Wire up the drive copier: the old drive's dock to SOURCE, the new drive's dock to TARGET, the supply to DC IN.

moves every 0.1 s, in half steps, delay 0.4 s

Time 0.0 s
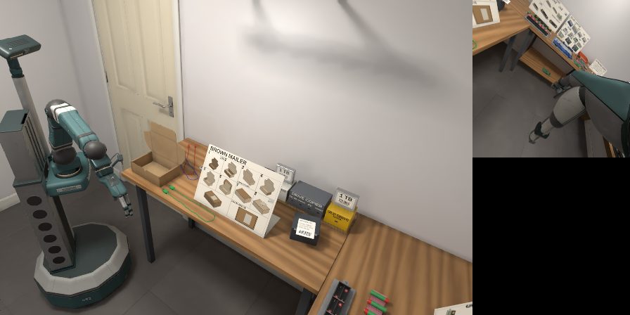C533 R401699465500600500570500429096t515488623i521606624m504606625e316638545

hold
R500498500
R500494500e500494500
R500486500e500486500
R500480500e500476500
R500472500e500470500
R500466500e500464500
R500458500e500460500
R500452500e500456500
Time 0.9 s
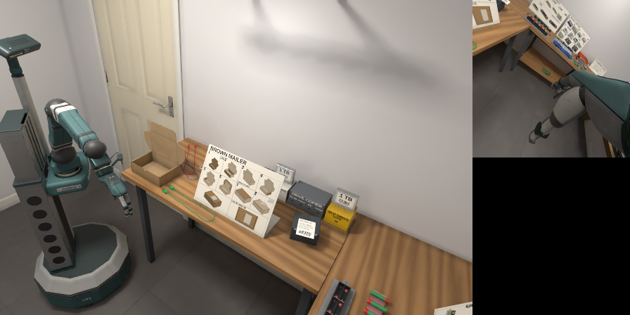C533 R401698465500600500570500429096t515488623i521606624m504606625e316637545

R500446500e498454501
R500444500e498454501
R500450500e500456500
R500458500e500456500
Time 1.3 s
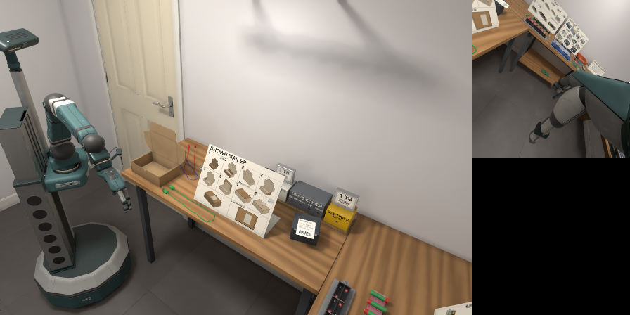C533 R401692465500600500570500429096t515488623i521606624m504606625e316630545

R500456500e500456500
R500454500e500456500
R500456500e500456500
R500458500e500456500
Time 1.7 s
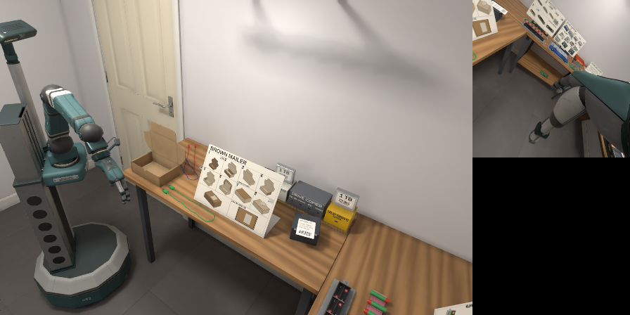C533 R401681465500600500570500429096t515488623i521606624m504606625e315621545

R500456500e500456500
R500456500e500456500
R500458500e500456500
R500456500e500456500
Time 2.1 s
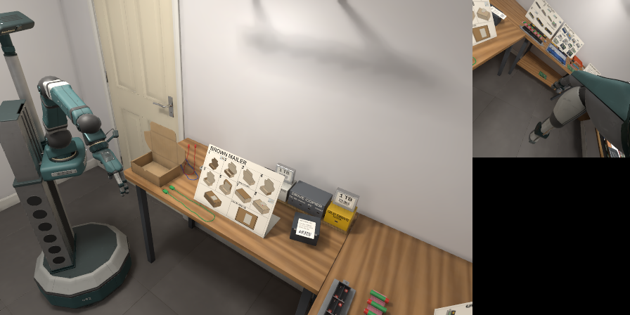C533 R401671465500600500570500429096t515488623i521606624m504606625e315612545

R500456500e500456500
R500456500e500456500
R500454500e500456500
R500456500e500456500
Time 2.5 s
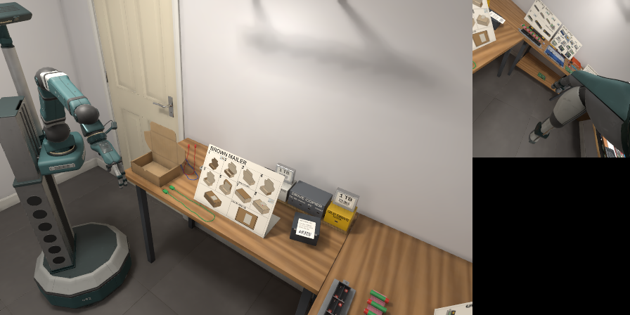C533 R401663465500600500570500429096t515488623i521606624m504606625e315603545

R500456500e500456500
R500458500e500456500
R500454500e500456500
R500456500e500456500
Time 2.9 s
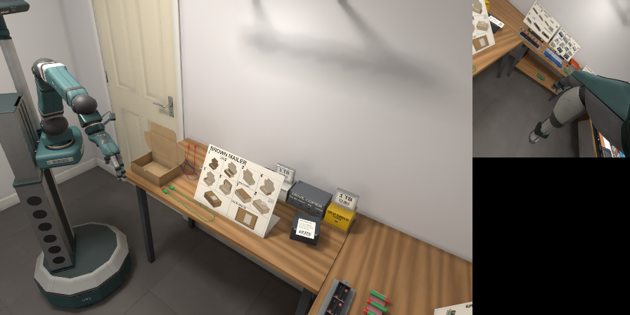C533 R401653465500600500570500429096t515488623i521606624m504606625e315594545

R500458500e500456500
R500456500e500456500
R500456500e500456500
R500456500e500456500
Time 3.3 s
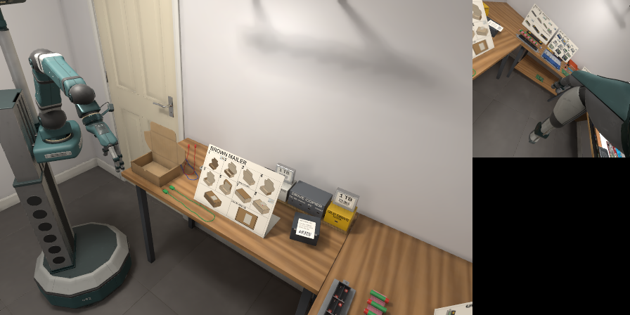C533 R401644465500600500570500429096t515488623i521606624m504606625e315584545

R500456503e500456500
R501458502e500456500
R500454500e500456500
R500456500e500456500
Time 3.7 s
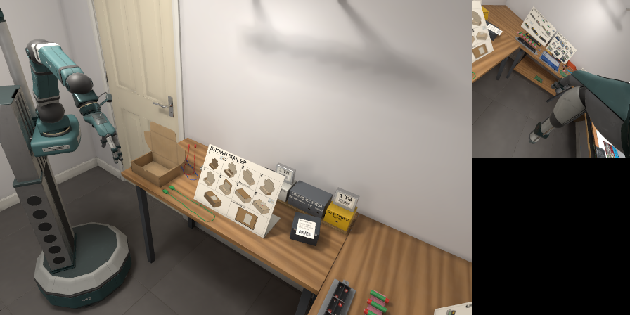C533 R401635464500600500570500429096t515488623i521606624m504606625e315575545

R500456500e500456500
R500458500e500456500
R500456500e500456500
R500456500e500456500
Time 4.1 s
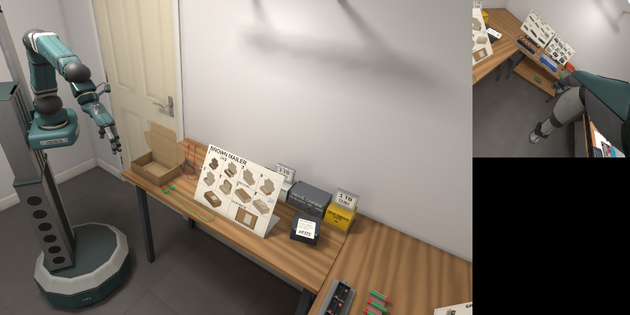C533 R401627465500600500570500429096t515488623i521606624m504606625e315566545

R500454500e500456500
R500456500e500456500
R500458500e500456500
R500462500e500456500
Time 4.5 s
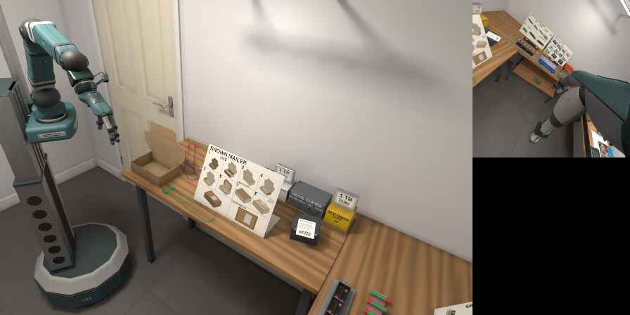C533 R401617465500600500570500429096t515488623i521606624m504606625e315557545

R500468500e500456500
R500476500e500468500
R498484501e500480500
R498492501e500492500
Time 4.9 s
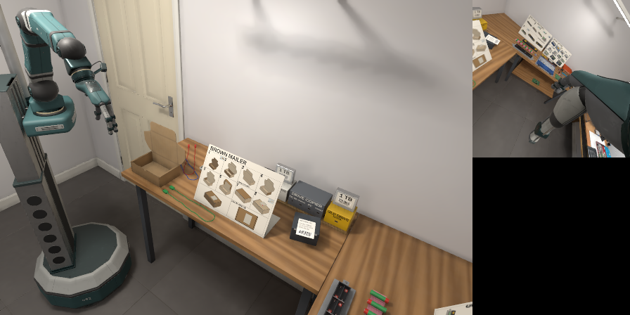C533 R401609465500600500570500429096t515488623i521606624m504606625e315548545

R500494500
hold
hold
hold
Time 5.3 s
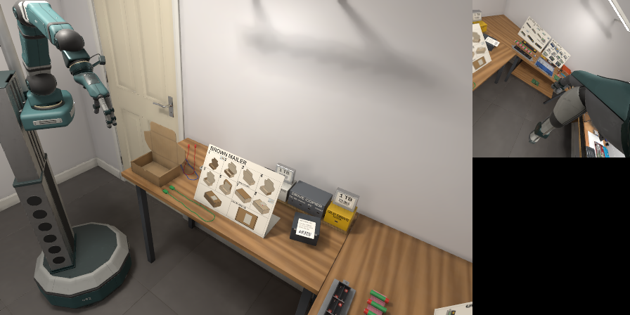C533 R401603465500600500570500429096t515488623i521606624m504606625e316542545

R510506545503494500500t500504501i500495501m500495500
R519514588504488502500t500510501i500490501m500489500
R525516613504486502500t500507502i500496501m500497500
R528516613507486503500t500505500i500496500m500497500
R528518611507484503500t500504500i500496500m500495500
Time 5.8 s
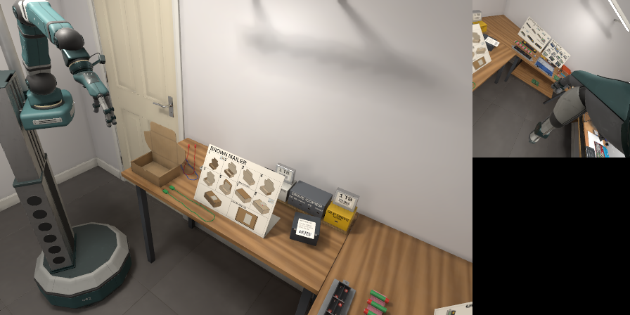C533 R401602465500600500570500429096t515488623i521606624m504606625e316541545

R527518609507484503500t500509499i500490500m500489500
R523518614505484504500t500505500i500497500m500498500
R518518618506482505500t500507500i500495500m500498500
R514518618506482505500t500504500m500495500
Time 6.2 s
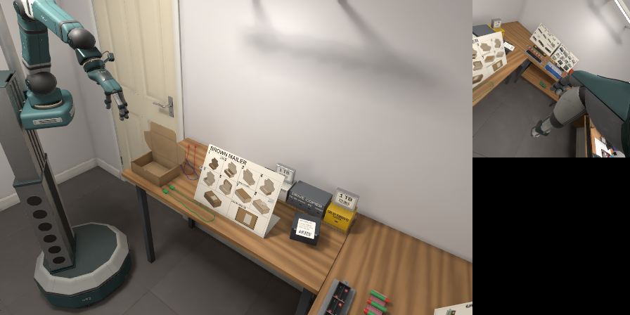C533 R405605484499600503577503436088t515496625i521599626m504600625e313538552

R511520618506484505500m500495500
R507518616505484504500t500503500i500496500m500495500
R501520618505482504500i500496500m500496500
R497520618506482505500i500499500m500499500
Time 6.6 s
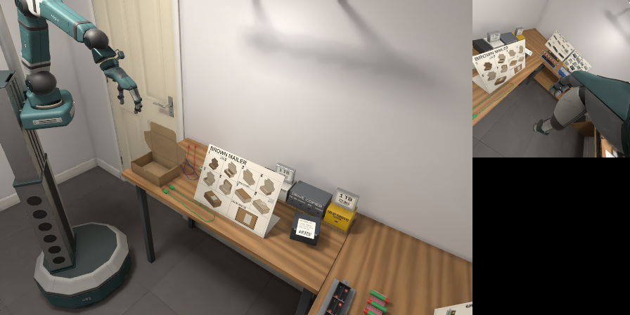C533 R409609507496600507584507446073t515504625i521591626m504593625e310536559

R494520618506482505500t500510500i500495500m500497500
R491520617506482505500t500502500i500498500m500499500
R485522617505482506500t500509499i500493499m500495499
R480522616505480506500t500496500i500501500m500499500
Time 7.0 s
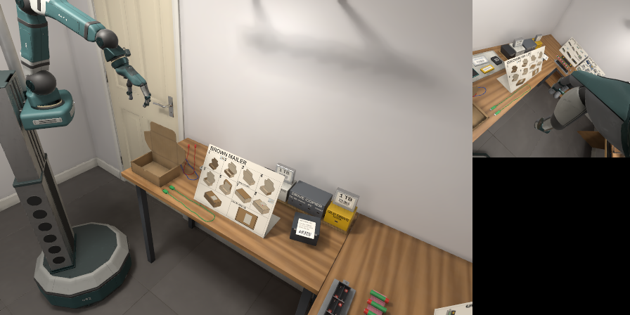C533 R410613529492599509589511457063t515508625i521586626m504587625e307534565

R475522616505480506500
R470522615505480506500i500504500
R467522615505480506500m500501500
R463524613503480508500
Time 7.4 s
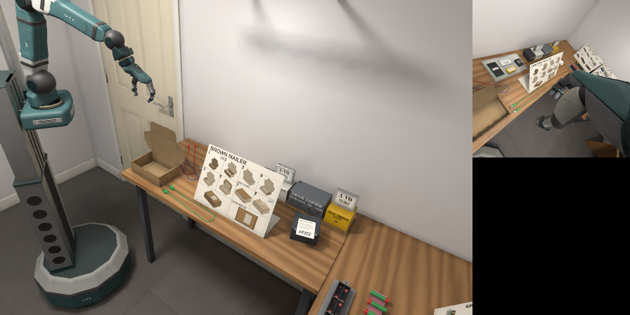C533 R407618552487598511594516469054t515514625i521582625m504584625e304533569

R459524611503480508500
R455526609503478508500
R450526608501478509500
R446526606501478509500
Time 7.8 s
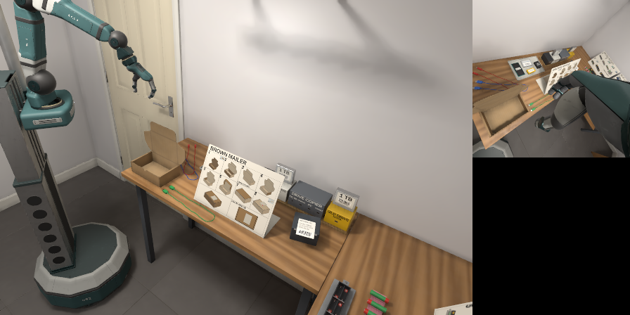C533 R401623574481598511596521483059t515510625i521584625m504584625e300533572

R442526604501478509500
R438526602501478509500
R431526599500478510500
R429528596500476510500
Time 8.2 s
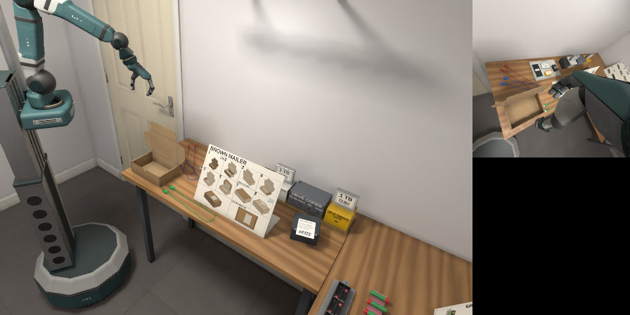C533 R391628595474596509596526498060t515510625i521584625m504584625e298532574

R423528592499476508500
R421528589499476508500
R417530587499476508500
R414530582497476510500
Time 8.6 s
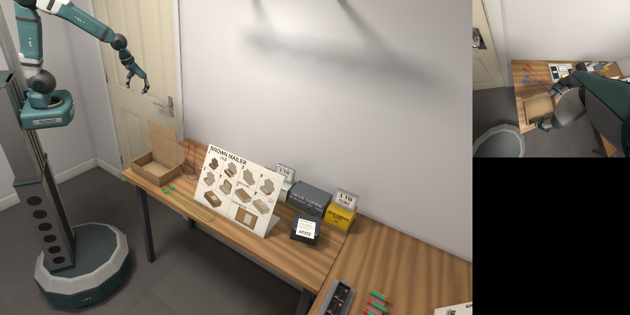C533 R379633614467594504594532514060t515510625i521584625m504584625e297532576

R410530580497476510500
R406530575496476508500
R403530570496476508500
R401532564496474508500
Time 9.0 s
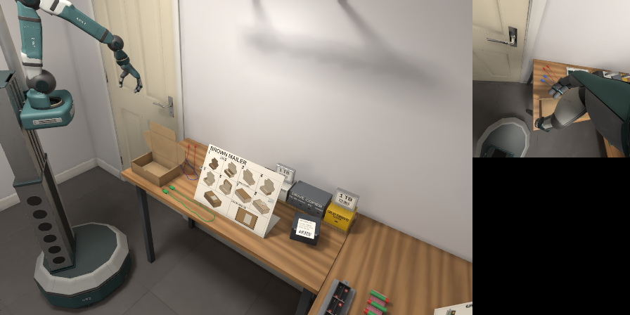C533 R363639630461592497588538529060t515510625i521584625m504584625e297533578

R398532561495474506500
R395532556493474507500
R391532551492474506500
R390532545492474506500
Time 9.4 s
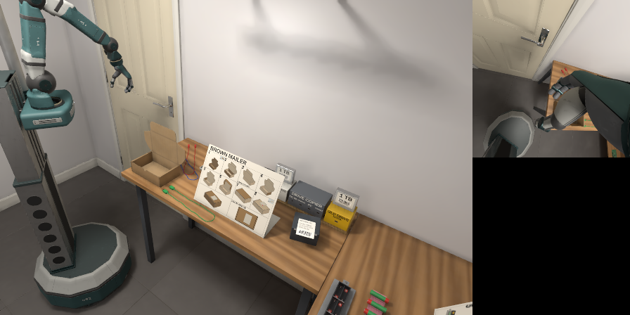C533 R348645642458590488580543541060t515510625i521584625m504584625e298533583

R390532540494474505500
R389532534492474503500
R387532528492474503500
R386532523492474503500
